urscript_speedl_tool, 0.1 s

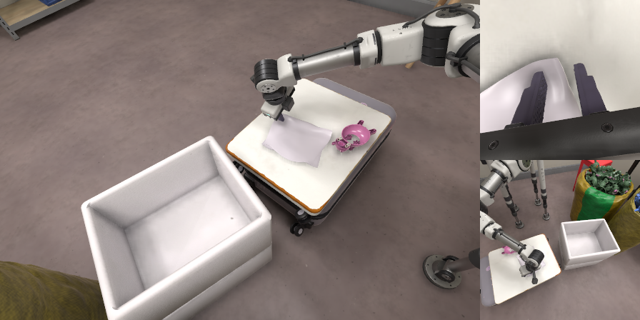R 80 612 597, 25 92 31, 56 -40 73, 32. Camera 897, -9 82 56, 99 11 0

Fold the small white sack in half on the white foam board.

speedl(in_tool([-0.011, 0.034, -0.040, 0.55, 0.01, 0.00]), a=5)
rq_move(175)
